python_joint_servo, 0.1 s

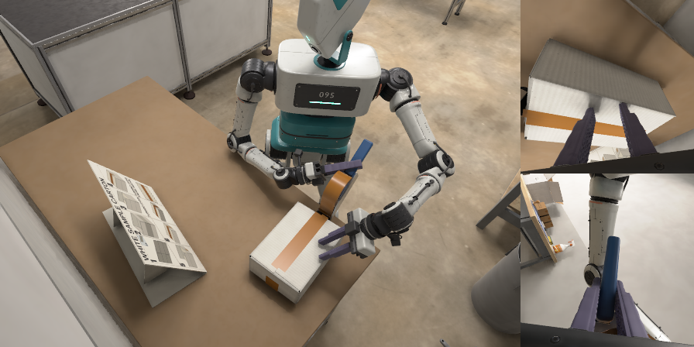R joints 0 13 -36 113 -64 49 -149, 293 125 1005, -2 93 37, 47 -32 82, 22. L joints 68 24 -61 74 92 -78 -48, 555 17 901, 0 -59 -81, 100 0 1, 40. Torso joints 327. Base. Camera 1043 -171 1853, -63 -2 -78, -7 100 3
right.servo_j([0.007, 0.221, -0.621, 1.980, -1.118, 0.857, -2.605])
right.gripper.move(0.022)
left.servo_j([1.191, 0.422, -1.059, 1.288, 1.599, -1.356, -0.845])
left.gripper.move(0.040)
torso.move(0.327)
base.move(0.000, 0.000, 0.000)

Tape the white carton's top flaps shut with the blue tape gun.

right.servo_j([0.023, 0.231, -0.616, 1.976, -1.135, 0.861, -2.621])
right.gripper.move(0.000)
left.servo_j([1.185, 0.416, -1.072, 1.280, 1.587, -1.358, -0.846])
